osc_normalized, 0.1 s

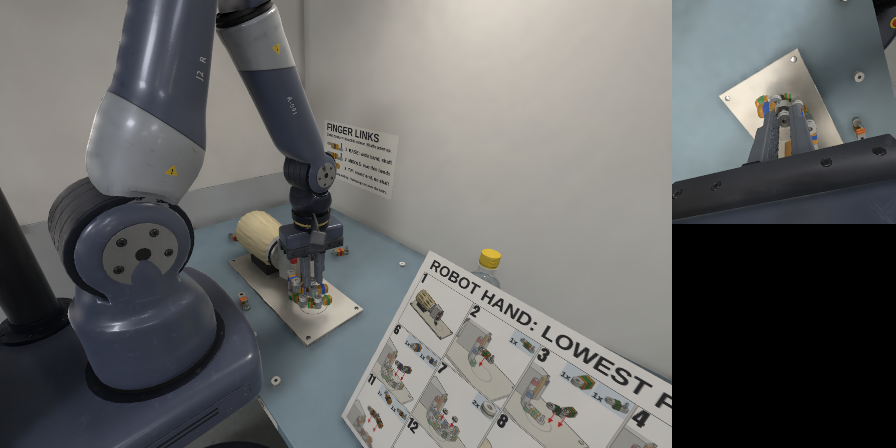R 335 24 125, 1 0 -100, -97 23 -1, 14. Base. Camera 37 -369 500, 60 66 -46, 75 -66 3

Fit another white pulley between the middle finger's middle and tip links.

[-0.003, 0.001, -0.015, 0.000, 0.000, 0.000, 1.00, 0.000, 0.000, 0.000]
